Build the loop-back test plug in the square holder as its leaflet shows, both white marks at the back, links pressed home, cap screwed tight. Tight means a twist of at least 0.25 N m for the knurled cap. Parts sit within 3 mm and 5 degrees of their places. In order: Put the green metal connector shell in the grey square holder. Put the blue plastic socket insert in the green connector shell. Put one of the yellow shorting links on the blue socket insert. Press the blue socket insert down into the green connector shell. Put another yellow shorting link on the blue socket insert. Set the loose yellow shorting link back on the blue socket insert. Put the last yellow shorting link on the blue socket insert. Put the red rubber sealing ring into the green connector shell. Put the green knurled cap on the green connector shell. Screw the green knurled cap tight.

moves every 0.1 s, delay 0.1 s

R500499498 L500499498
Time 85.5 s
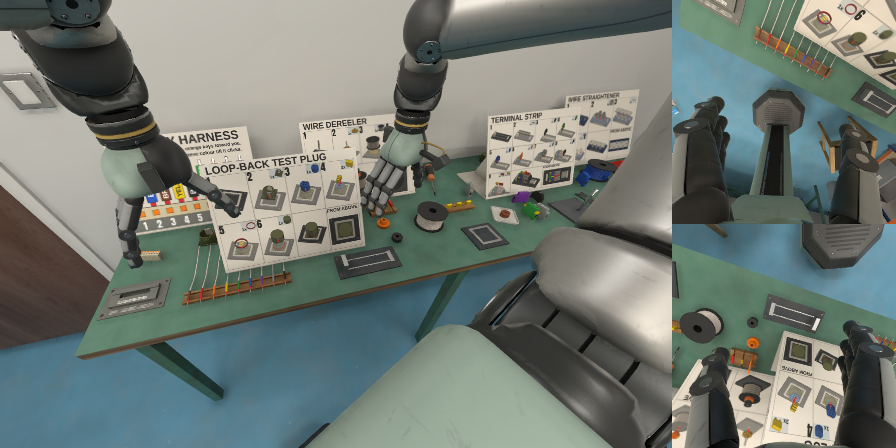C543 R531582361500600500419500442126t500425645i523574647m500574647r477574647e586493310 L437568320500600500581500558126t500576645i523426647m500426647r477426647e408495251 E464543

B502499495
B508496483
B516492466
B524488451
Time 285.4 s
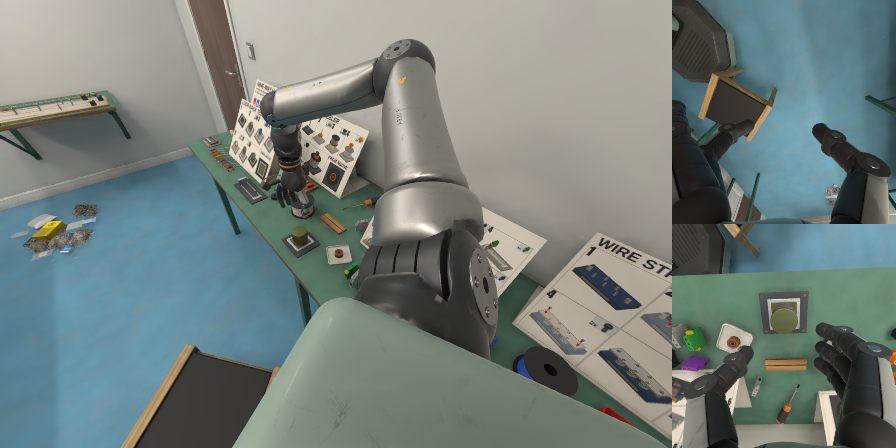C543 R466624401500600500434501575072t500455645i523544646m500544647r477544647e526525365 L329607192502600503404503473066t500542641i523398629m500458643r477398629e388525150 E437543

done
